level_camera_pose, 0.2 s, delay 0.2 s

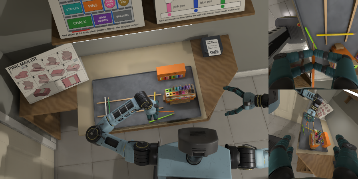R 327 1411 506, -87 44 20, -5 -49 87, 112, tips 19 -66 131, 19 66 131, -19 66 131, -19 -66 131. L -43 1614 521, 28 96 -2, 9 -1 100, 0, tips 19 7 107, 19 -7 107, -19 -7 107, -19 7 108. Base. Camera 1729, -10 92 38, 99 10 0
R582853376413544520495451587112t500500500i500500500m500500500r500500500 L489904380528596498509499600000t500500500i500500500m500500500r500500500 B500500500

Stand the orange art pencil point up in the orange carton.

R582853376413545520495451587112r500500499 L494893386549587502547471583000t500496497i500507495m500508494r500493494
